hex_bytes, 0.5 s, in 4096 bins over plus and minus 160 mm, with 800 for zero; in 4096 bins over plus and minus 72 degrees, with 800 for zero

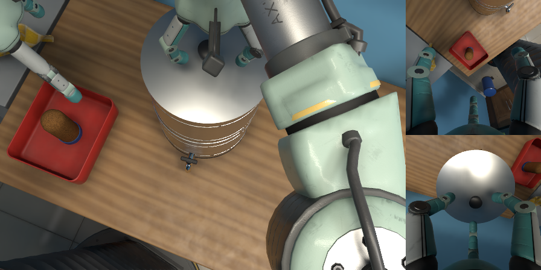R 17 439 247, 0 100 0, -84 0 54, 76, tips 0 -46 146, 40 23 146, -40 23 146. L -238 439 214, 1 100 0, 83 -1 -55, 142, tips 0 82 147, 71 -41 147, -72 -41 147. Camera 797, 1 97 25, 100 -1 0

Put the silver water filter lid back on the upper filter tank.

9F849077880080080048C8007328018A58588027488708028008047FF800800800008800800800800800800800800800
